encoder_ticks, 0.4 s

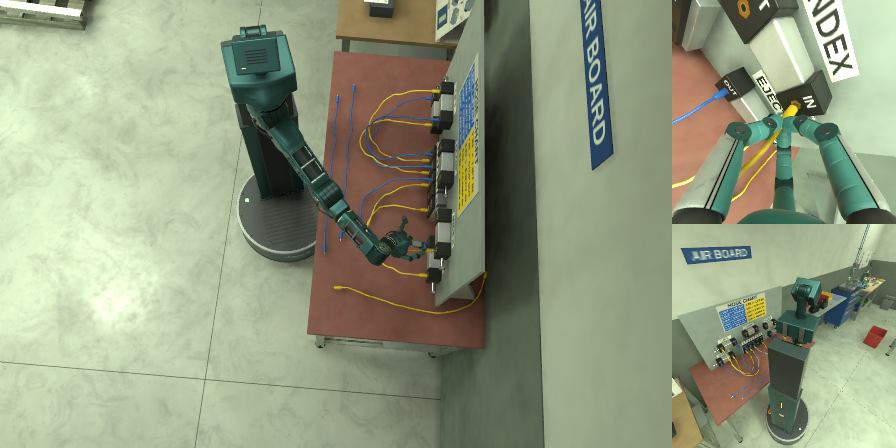R joints -26 55 38 47 -98 -1, 577 431 239, 23 81 -53, 91 2 42, 1, tips 0 -9 154, 5 3 151, -10 6 154. Torso joints 762. Base. Camera 973 -48 2122, -29 10 -95, 25 97 3
1754,2676,2484,2585,932,2037,1,0,-9,154,5,3,151,-10,6,154,762,0,0,2048

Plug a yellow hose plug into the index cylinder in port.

1751,2687,2462,2584,942,2031,0,0,-2,150,0,0,148,0,-1,148,762,0,0,2048
